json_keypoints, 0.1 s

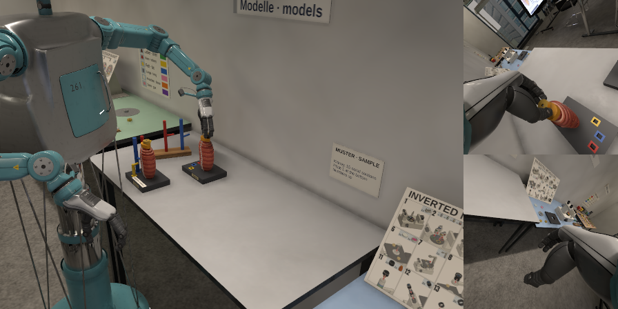R 367 -370 176, 1 0 -100, 100 0 1, 65, tips 15 7 125, 21 87 126, 4 87 125. L 392 342 189, 0 0 -100, -55 83 1, 19, tips 17 -30 125, 21 -63 125, 4 -64 125. Base. Camera 851 -1048 750, -22 89 -41, 97 25 0
{"right": {"points": [365.1, -370.2, 296.2, 324.0, -370.0, 175.6, 409.4, -369.8, 176.8], "thumb": [15.1, 6.7, 124.8], "index": [21.0, 87.2, 125.6], "middle": [4.2, 87.2, 125.3]}, "left": {"points": [392.4, 341.3, 309.0, 381.3, 358.2, 189.1, 402.9, 325.6, 188.9], "thumb": [17.1, -29.7, 124.7], "index": [21.0, -63.3, 125.3], "middle": [4.0, -64.3, 124.9]}, "base": [0.0, 0.0, 0.000]}

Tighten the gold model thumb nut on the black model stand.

{"right": {"points": [365.6, -370.2, 296.0, 324.4, -370.0, 175.5, 409.8, -369.8, 176.6], "thumb": [15.2, 7.3, 124.8], "index": [21.0, 86.5, 125.7], "middle": [4.1, 87.0, 125.3]}, "left": {"points": [393.3, 341.9, 309.1, 388.4, 352.6, 189.0, 398.1, 330.2, 189.1], "thumb": [15.5, -36.8, 123.0], "index": [21.2, -59.9, 124.9], "middle": [4.0, -62.7, 124.8]}}
